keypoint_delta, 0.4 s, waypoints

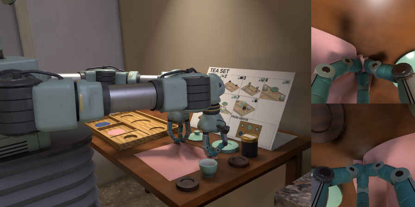R 168 423 913, 0 100 0, -98 0 19, 0, tips 0 -7 143, 6 5 143, -3 1 142. L 68 421 1058, 0 100 1, 19 -1 98, 1, tips 0 8 144, 7 -5 143, -7 -4 143. Base. Camera 442, -2 24 97, 100 7 0

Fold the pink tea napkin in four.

R496483496526500496473500506t500522484i473483474m524487477 L495483497505500527495500473t500476483i471517474m529517474 B500500500
